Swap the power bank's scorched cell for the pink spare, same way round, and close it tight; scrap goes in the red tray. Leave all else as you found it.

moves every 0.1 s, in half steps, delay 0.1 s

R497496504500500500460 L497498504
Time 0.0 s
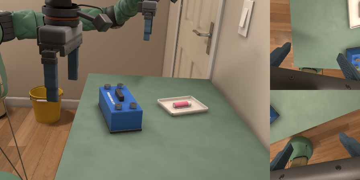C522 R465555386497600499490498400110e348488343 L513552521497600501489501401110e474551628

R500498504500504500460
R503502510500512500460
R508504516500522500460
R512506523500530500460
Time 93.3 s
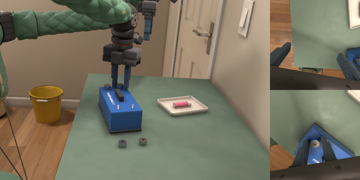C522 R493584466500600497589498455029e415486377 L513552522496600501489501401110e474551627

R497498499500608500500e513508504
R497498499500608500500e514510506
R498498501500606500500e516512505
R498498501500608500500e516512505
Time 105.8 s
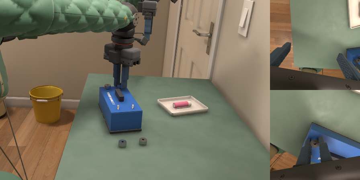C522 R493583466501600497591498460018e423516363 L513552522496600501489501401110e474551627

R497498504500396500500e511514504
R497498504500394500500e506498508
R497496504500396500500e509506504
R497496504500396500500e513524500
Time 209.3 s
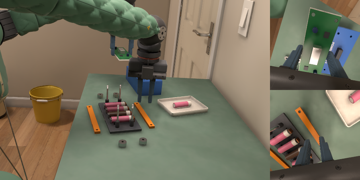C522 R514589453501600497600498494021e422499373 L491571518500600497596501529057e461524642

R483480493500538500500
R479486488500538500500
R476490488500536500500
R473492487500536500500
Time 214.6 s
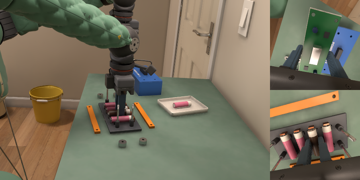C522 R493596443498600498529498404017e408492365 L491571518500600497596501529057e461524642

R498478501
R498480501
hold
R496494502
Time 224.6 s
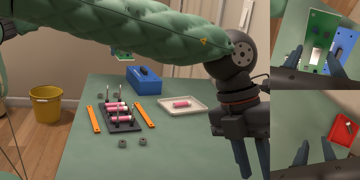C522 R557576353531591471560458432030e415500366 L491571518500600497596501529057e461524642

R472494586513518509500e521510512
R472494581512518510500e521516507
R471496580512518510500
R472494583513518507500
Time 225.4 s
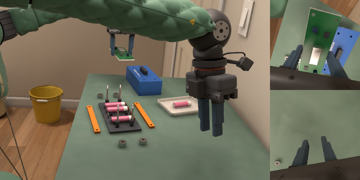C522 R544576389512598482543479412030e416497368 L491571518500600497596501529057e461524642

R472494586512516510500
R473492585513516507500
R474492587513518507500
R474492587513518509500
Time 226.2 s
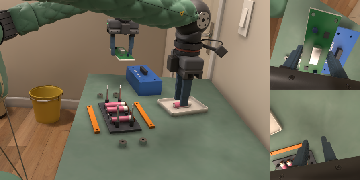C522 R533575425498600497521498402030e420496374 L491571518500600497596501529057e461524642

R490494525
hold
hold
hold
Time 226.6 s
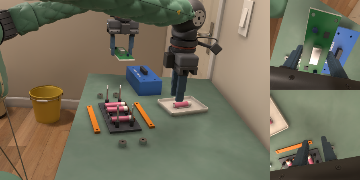C522 R531574430498600498521498402030e421496374 L491571518500600497596501529057e461524642

hold
hold
R499498498
hold
hold
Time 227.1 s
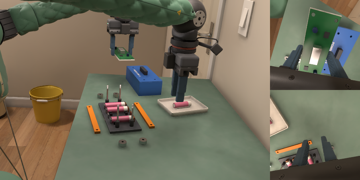C522 R531575429498600498521498402030e421496374 L491571518500600497596501529057e461524642

hold
L499496498 B500500501
L498496492500502500500 B500500503
L497498486 B500500506
L497498477500504500500 B500500510
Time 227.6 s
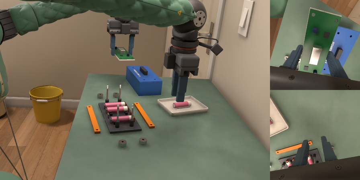C522 R532575430498600498521498402030e422496375 L491571518500600497596501529057e461524642

L498496470500506500500 B500500514
L498496463497508499500 B500500516
L497498460497508499500 B500500518
L497498455500508500500 B500500520
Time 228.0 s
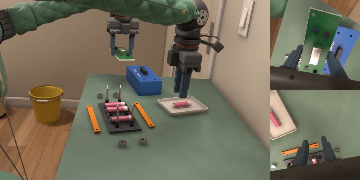C522 R535575439498600498526498403030e429496380 L491571517500600496596501529057e459523641

L497496453500508500500e524498450 B500500522
L495496452500508500500 B500500522
L496496452500508500500 B500500522
L497498452500508500500 B500500522
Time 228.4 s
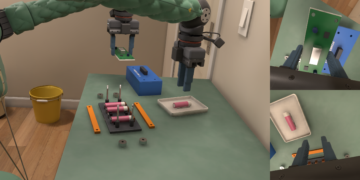C522 R540575451498600497531498405030e435496385 L491571518500600496596501529057e456522641

L497498456499508498500 B500500520
L498496463499508498500 B500500518
L497496465500506500500 B500500517
L496496472498504501500 B500500514
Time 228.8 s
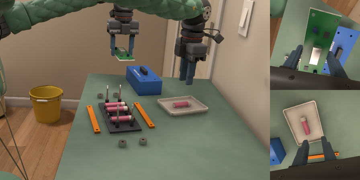C522 R543575464498600497537498407030e443496392 L491571518500600497596501529057e454521640

L496496478498504501500 B500500510
L498496486 B500500507
hold
hold
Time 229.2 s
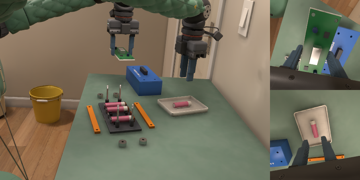C522 R545575472499600497540498408030e447496396 L491571518500600496596501530057e452522640

hold
R498506501
R498518501
R497530503
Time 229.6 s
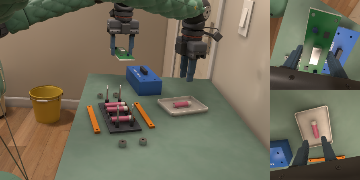C522 R545576472499600497540498408030e447496396 L491571518500600496595501530057e452522640

R497538503
R496540501
R496540499
R496540501
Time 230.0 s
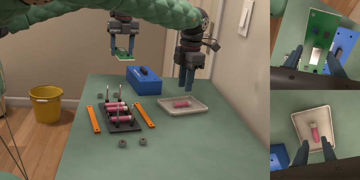C522 R545585472498600497540498408030e449499396 L491571518500600496595501530057e452522640

R497540503
R499532502
R498522501
hold
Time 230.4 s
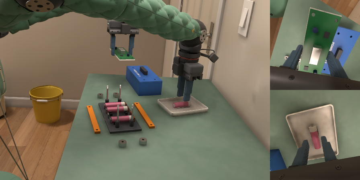C522 R545594472498600497540498408030e451502396 L491571518500600496595501530057e452522640

hold
hold
hold
R499498502
R497498505
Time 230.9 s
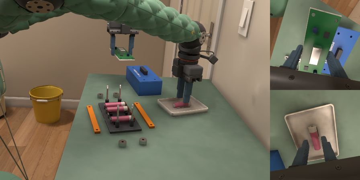C522 R545594472499600497540498408030e451502396 L491571518500600496595501530057e452522640

R497496505
hold
hold
hold
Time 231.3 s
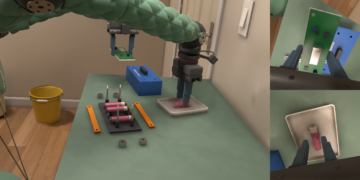C522 R545594472499600497540498408030e451502396 L491571518500600496595501530057e452522640

R498500501
R498504501
R498508501
R498510501
R498512501
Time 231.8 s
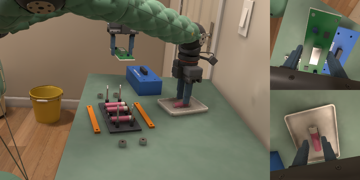C522 R545595472499600497540498408030e452503396 L491571518500600496595501530057e452522640

R498512501
R498510501
R498506501
hold
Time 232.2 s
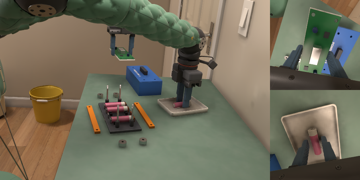C522 R545599472498600497540498408030e452504396 L491571518500600496595501530057e452522640

hold
hold
R499496502500500500470
hold
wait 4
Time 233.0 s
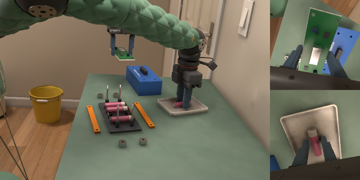C522 R545599472498600498540498408030e453504396 L491571518500600496595501530057e452522640

hold
hold
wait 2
R498492501
R499486502
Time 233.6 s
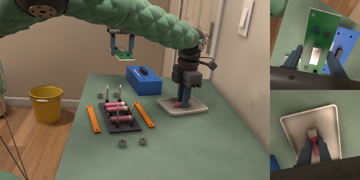C522 R545599472498600498540498408017e453504396 L491571518500600496595501530057e452522640

R497478503
R497476503
R499478502
R498484501
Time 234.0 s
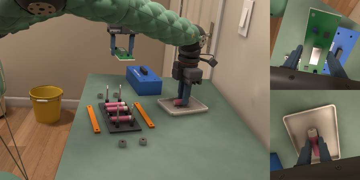C522 R545596472499600498540498408017e452503396 L491571518500600496595501530057e452522640

R498490501
hold
R499494502
hold
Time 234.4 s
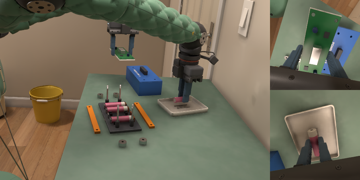C522 R545594472498600498540498408017e451503396 L491571518500600496595501530057e452522640

R498492501
R498480501
R498464501
R491446498500502500500
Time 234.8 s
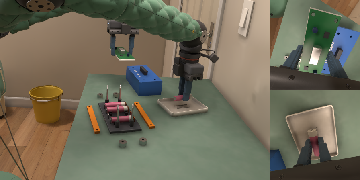C522 R545592472498600498540498408017e451502396 L491571518500600496595501530057e452522640

R482434495500504500500
R465440485500504500500
R448454475500504500500
R437472467498504501500e468498459
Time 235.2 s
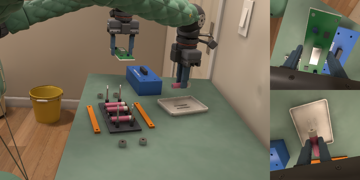C522 R540580469499600498538498407017e446497393 L491571518500600496595501530057e452522640

R433480466498504501500
R435488468
R433490468501502502500
R433494466501504502500
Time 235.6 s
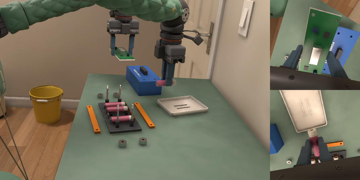C522 R526577462499600497536498407017e436495382 L491571518500600496595501530057e452522640

R432496465500504500500
R433496466500504500500
R431498467
R431500469498504501500
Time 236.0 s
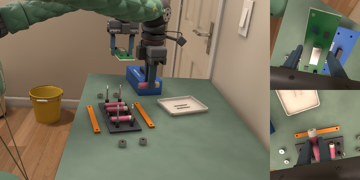C522 R510577453499600498533498406017e422495368 L491571518500600496595501530057e452522640

R434504470e466522459
R436510470501504502500
R438516469
R450532476
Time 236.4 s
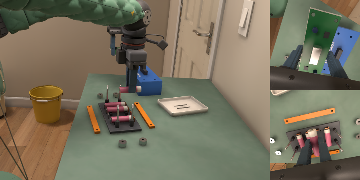C522 R497580446498600498530499405017e412500357 L491571518500600496595501530057e452522640

R465548485
R482548495
R496534499
R499520502
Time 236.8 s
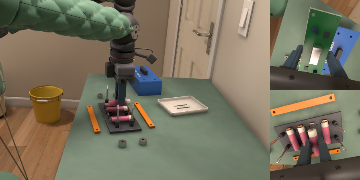C522 R492589443498600498530499405017e410504354 L491571518500600496595501530057e452522640

R497510503
R497506503
R498504501
hold
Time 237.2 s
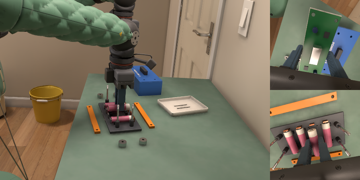C522 R492592443498600498530498405017e411505355 L491571518500600496595501530057e452522640

hold
hold
R499500502
R499502502
R501502502
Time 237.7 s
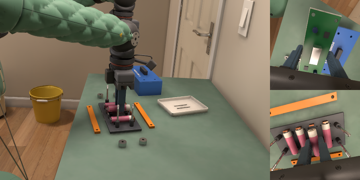C522 R492593443498600498530499405017e411505355 L491571518500600496595501530057e452522640

R501502502499502498500
hold
hold
hold
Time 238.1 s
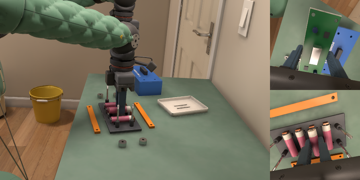C522 R493594443499600498530498404017e412505355 L491571518500600496595501530057e452522640

R498500501
R498502501
R498502501
R498502501e516510504
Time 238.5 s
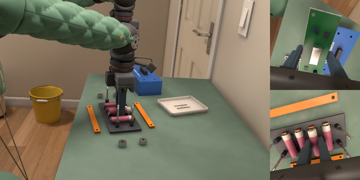C522 R493595443499600498530498404017e412505355 L491571518500600496595501530057e452522640

R498504501
R498504501
R498502501
R499500502
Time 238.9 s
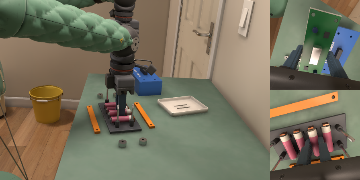C522 R493596443499600498529498404017e412506354 L491571518500600496595501530057e452522640

hold
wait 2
R498498501
R498500501
R498502501
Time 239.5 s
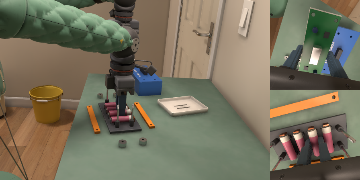C522 R493597443499600498529498404017e413506354 L491571518500600496595501530057e452522640

R499504502
R498504501
R498502501
R498502501
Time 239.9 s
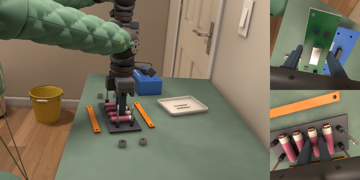C522 R493598443499600498530498404017e413507355 L491571518500600496595501530057e452522640

hold
hold
R498502501500500500515
R498500501500500500504
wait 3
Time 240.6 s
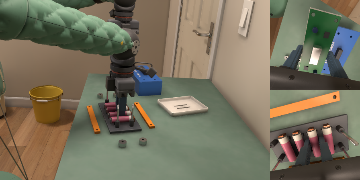C522 R493598443498600498530498405021e413507355 L491571518500600496595501530057e452522640

R496494501
hold
hold
R499490502
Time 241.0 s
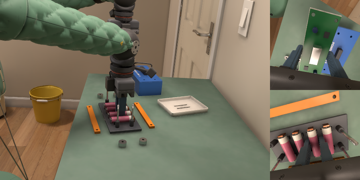C522 R493598443498600498530498405021e413507354 L491571518500600496595501530057e452522640

R499480502
R498472501
R498468501
R498474501
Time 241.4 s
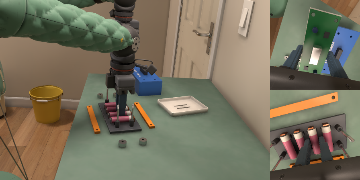C522 R493595443498600498530498405021e412506354 L491571518500600496595501530057e452522640

hold
hold
hold
hold
R497490503500492500507
